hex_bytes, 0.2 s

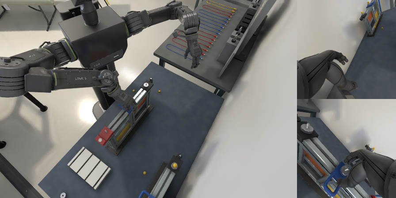R -85 694 372, -2 100 0, 90 1 -43, 50, tips 14 9 103, 21 69 105, 5 74 106, -9 34 56, -18 33 50. L 238 622 607, 0 100 0, -43 0 90, 62, tips 13 -2 104, 20 -76 105, 5 -77 105, -8 -33 56, -18 -33 50. Base. Camera 965, 2 86 51, 100 -2 0

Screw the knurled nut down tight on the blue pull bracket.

7ED7F280181280739A6DC7E882080B8008008007F97E17FF8008008008008008008008008008008008003B3800800800800800800800800800800800800800800800800800800
